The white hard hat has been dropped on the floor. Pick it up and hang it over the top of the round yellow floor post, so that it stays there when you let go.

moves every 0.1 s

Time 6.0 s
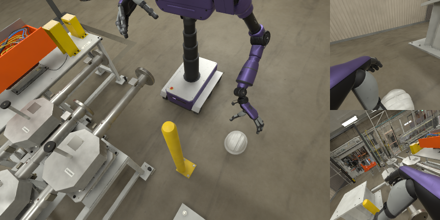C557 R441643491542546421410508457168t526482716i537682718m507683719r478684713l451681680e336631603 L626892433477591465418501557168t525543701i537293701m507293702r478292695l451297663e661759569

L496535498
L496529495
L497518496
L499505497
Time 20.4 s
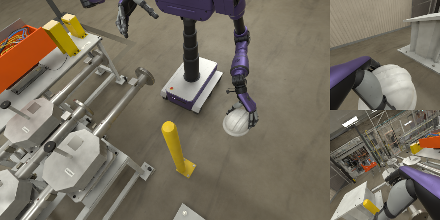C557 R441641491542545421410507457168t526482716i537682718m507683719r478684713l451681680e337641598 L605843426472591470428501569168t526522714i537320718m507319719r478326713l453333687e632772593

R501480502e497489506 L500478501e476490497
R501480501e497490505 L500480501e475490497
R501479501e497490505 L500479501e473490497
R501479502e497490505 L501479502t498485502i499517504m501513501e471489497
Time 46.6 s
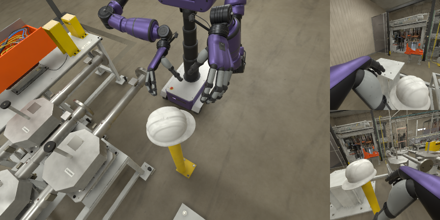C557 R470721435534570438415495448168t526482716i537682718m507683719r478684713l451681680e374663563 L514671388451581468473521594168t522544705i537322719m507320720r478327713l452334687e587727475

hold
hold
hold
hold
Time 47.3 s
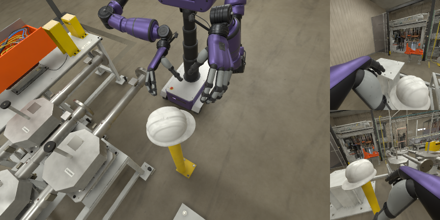C557 R470721435534570438415495448168t526482716i537682718m507683719r478684713l451681680e374663563 L514671388451581468473521594168t522544705i537322719m507320720r478327713l452334687e587727475

done
